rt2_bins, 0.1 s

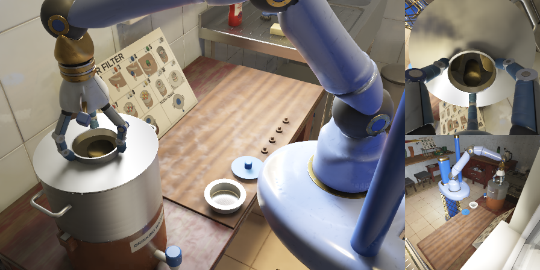R 417 387 323, 0 0 -100, 89 45 0, 90, tips 0 -55 147, 46 27 147, -44 26 147. Base. Camera -148 672 805, 54 -57 -62, -73 -68 -1

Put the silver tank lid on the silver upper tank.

0 128 128 127 128 128 128 119 128 128 128 128 128 128 128 128 128 128 128 128
